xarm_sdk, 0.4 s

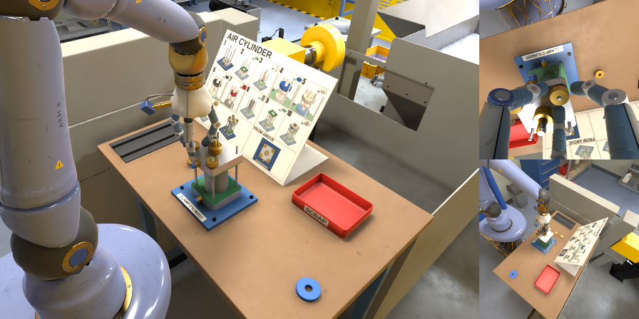R 403 99 163, 0 0 -100, 78 63 0, 35, tips 0 -26 146, 22 13 146, -22 13 146. Base. Camera 1 -407 646, 57 52 -64, 69 -72 3
arm.set_servo_cartesian([402.5, 98.9, 163.4, -179.9, -0.1, 129.1])
arm.set_gripper_position(211)
arm.move_thumb(0.0, -25.5, 146.3)
arm.move_index(22.2, 13.2, 146.4)
arm.move_middle(-22.0, 12.8, 146.3)
base.move(0.0, 0.0, 0.0)

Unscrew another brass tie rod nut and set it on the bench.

arm.set_servo_cartesian([402.6, 98.2, 163.6, -179.9, -0.1, 129.1])
arm.set_gripper_position(156)
arm.move_thumb(0.0, -21.5, 146.3)
arm.move_index(18.2, 10.2, 146.4)
arm.move_middle(-18.0, 10.8, 146.3)
base.move(0.1, -0.1, 0.0)
